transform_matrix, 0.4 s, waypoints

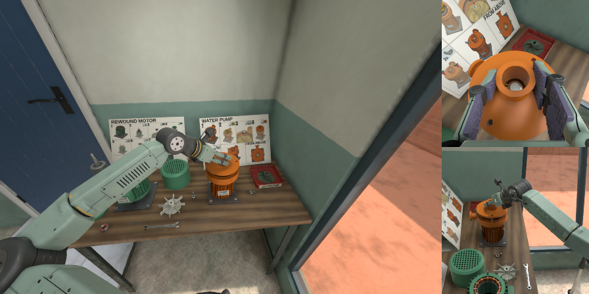R 724 -109 222, 37 -68 -62, -87 -49 1, 49. Base. Camera 244 -16 600, 82 -15 -56, -18 -98 0
matrix: 0.315 -0.872 0.375 0.724 -0.540 -0.490 -0.685 -0.109 0.781 0.014 -0.625 0.222; gripper: 0.049
base: 0.000 0.000 0.000

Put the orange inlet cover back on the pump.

matrix: 0.314 -0.872 0.376 0.724 -0.537 -0.490 -0.687 -0.108 0.783 0.014 -0.622 0.212; gripper: 0.040
